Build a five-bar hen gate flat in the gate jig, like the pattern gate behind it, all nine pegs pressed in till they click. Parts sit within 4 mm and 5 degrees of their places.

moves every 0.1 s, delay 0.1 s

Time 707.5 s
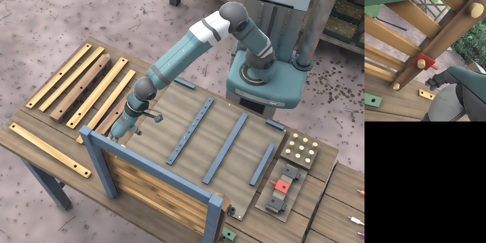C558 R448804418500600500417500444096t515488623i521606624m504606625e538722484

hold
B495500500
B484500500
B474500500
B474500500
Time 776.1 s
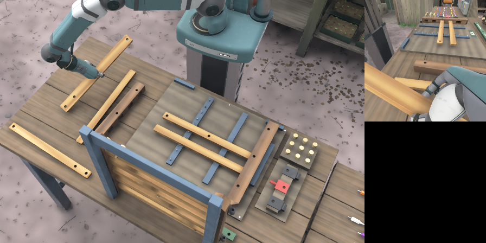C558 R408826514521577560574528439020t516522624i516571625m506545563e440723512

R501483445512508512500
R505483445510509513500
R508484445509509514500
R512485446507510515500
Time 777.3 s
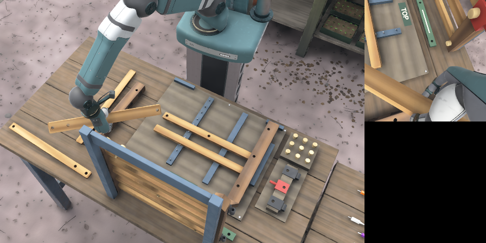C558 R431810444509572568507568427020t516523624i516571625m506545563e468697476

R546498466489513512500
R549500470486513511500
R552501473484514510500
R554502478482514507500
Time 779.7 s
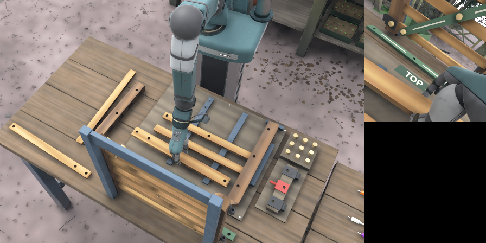C558 R497838419515599492451500413020t516523624i516571625m506545563e502698454

R502504498501497502500
R506500496500497501500
R508501494500498500500
hold
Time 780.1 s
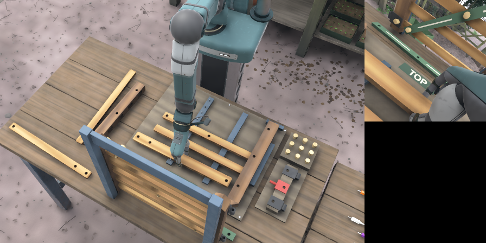C558 R499840418514599493454500411020t517522624i516571625m506545563e502700452

R502500498
hold
hold
R503500498500500500500
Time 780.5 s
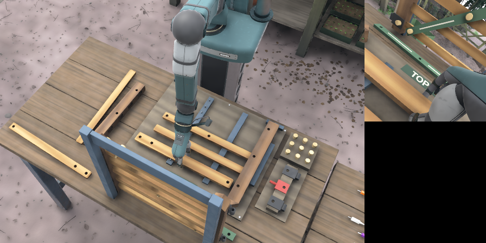C558 R500840417514599493455500411021t518522624i516571625m506545563e503701452

R506500496499500499500
R509501495499500498500
R510501494499500498500
R512500493499501497500
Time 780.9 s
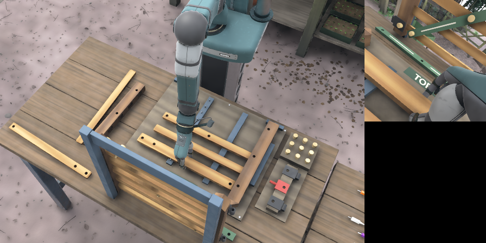C558 R503840416516598492454500411021t517522624i515571625m506545563e505701452

R513501492498503495500
R513501493498503495500
R510500494498502496500
R506501497
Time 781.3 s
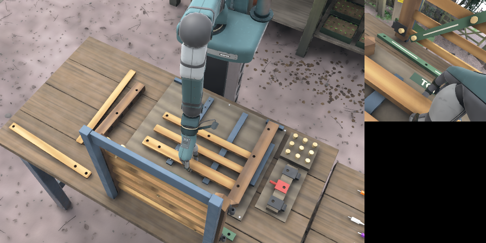C558 R508840413522597488451500413021t517522624i516571625m506545563e508702450

hold
hold
Rt501518496i501483496
R501501499500500500500t500506499i500494499
Rt500499500i500501500
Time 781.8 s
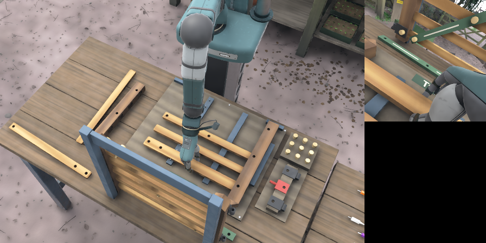C558 R509840412523597487451500413021t516522624i515571625m506545563e509702450

R500501500t501497500i501503500
Rt501495500i501505500
Rt500492500i500508500m500499505
Rt500494500i500506500m500498507
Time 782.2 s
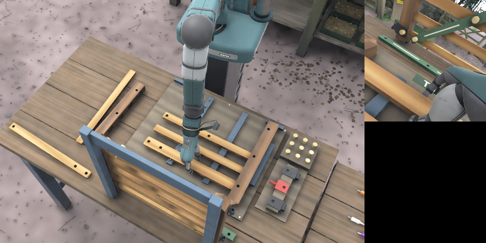C558 R509840412523597488451500413025t516519624i515575625m506545563e509702450

Ri500503500m500499509
Rt500499500m500500506
Rm500501504
hold
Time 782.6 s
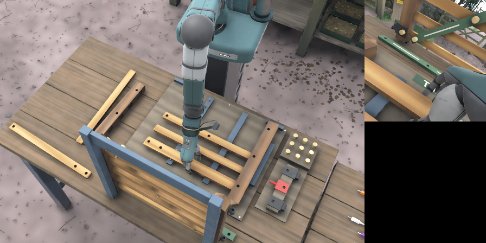C558 R509840412523597488451500413033t516513624i515580625m506543572e509702450

hold
R493489502500500501500m500500501
R484479506500501503500
R467483513501501506500
R452493517502501509500
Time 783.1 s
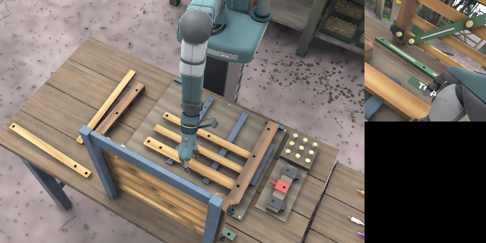C558 R506836413521597487450499413034t516513624i515580625m506544574e507698453

R444498518503501510500
R441499517504501510500
R440500514504501510500
R439500510504501510500
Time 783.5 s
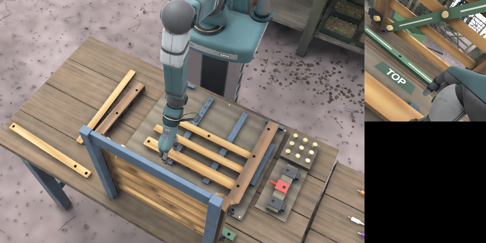C558 R486834420508599490449496414034t516513624i515580625m506544574e494695458

R438500507504501509500
R438500505504502508500
R438500503504502508500
R438500502505501507500
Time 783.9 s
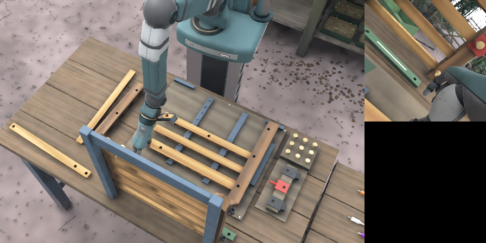C558 R457834424493600497448494415034t516513624i515580625m506544574e481696465

R438500501505501506500
R438499501504501506500
R438500502504501506500
R439500502504501506500
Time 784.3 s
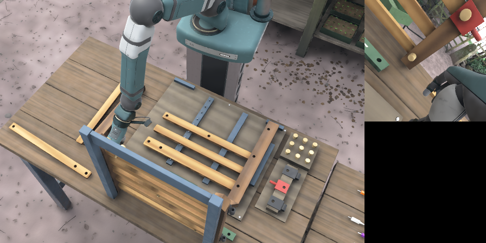C558 R430834424484599505447495415034t516513624i515580625m506544574e471700470

R438500504504501505500
R438500506504501505500
R439500507504501505500
R440500508504501504500
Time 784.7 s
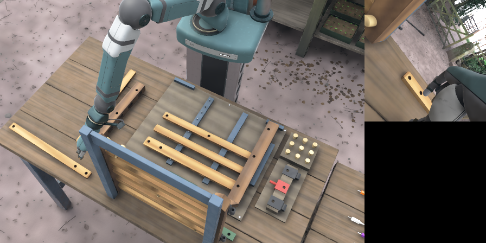C558 R407834425478597510446497416034t516513624i515580625m506544574e462707475

R441499509504501504500
R444500510504501504500
R455500508503501503500
R467500506502500502500
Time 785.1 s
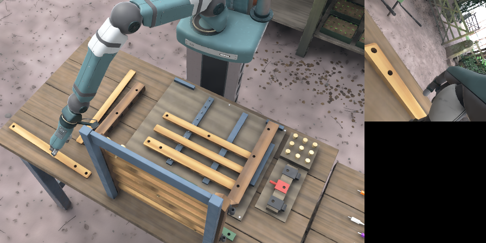C558 R378834430472595517446500416034t516513624i515580625m506544574e454718479

R483499503
R495500501500500501500
hold
hold
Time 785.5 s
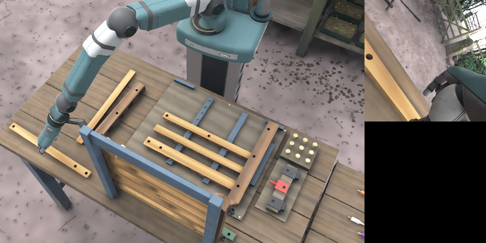C558 R369834431471594520445500416034t516513624i515580625m506544574e452723481

R500509500t500505500i500495500
R499518499t500512499i501488499m500500499
R499523499t500504500i500496500m500500501
R500522499t500517497i501484497m500500499
